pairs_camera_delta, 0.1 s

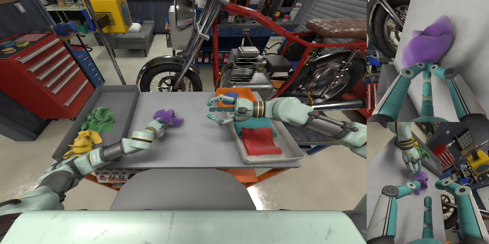R 115 -50 504, -91 -4 42, 19 -92 34, 36, tips 0 -26 146, 23 13 147, -23 13 147. L -125 11 687, 13 -25 96, 81 59 5, 0, tips 0 5 147, 6 -2 148, -7 -6 150. Base. Head 0 52. Camera 1488, 0 -61 -79

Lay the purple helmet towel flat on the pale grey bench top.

R: position x=+0 y=+0 z=+0 grip=+1 thumb thumb_x=+0 thumb_y=+0 thumb_z=+0 index index_x=+0 index_y=+0 index_z=+0 middle middle_x=+0 middle_y=+0 middle_z=+0 | L: position x=+0 y=-1 z=-5 rotation rx=+0.0 ry=-0.1 rz=+0.0 grip=+20 thumb thumb_x=+0 thumb_y=-18 thumb_z=-11 index index_x=-24 index_y=+12 index_z=-17 middle middle_x=+25 middle_y=+17 middle_z=-19 | base forward=+0 left=+0 turn_left=+0.0 | head pan=-0.1 tilt=+0.0
